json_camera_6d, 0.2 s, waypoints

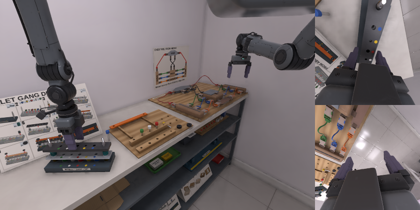R 506 -185 970, 2 92 40, 100 1 -8, 94. L -326 147 614, 2 92 40, 1 40 -92, 54. Base. Camera 490, -2 -92 -40
{"right": {"position": [0.506, -0.185, 0.970], "rotation": [0.075, -0.403, 0.912, 0.997, 0.010, -0.078], "gripper": 0.094}, "left": {"position": [-0.326, 0.147, 0.614], "rotation": [1.000, -0.022, 0.005, 0.014, 0.401, -0.916], "gripper": 0.054}, "base": [0.000, 0.000, 0.000]}

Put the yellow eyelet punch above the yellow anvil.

{"right": {"position": [0.506, -0.185, 0.970], "rotation": [0.075, -0.403, 0.912, 0.997, 0.010, -0.077], "gripper": 0.094}, "left": {"position": [-0.314, 0.117, 0.621], "rotation": [0.996, -0.041, 0.084, 0.094, 0.392, -0.915], "gripper": 0.054}, "base": [0.000, 0.000, 0.000]}
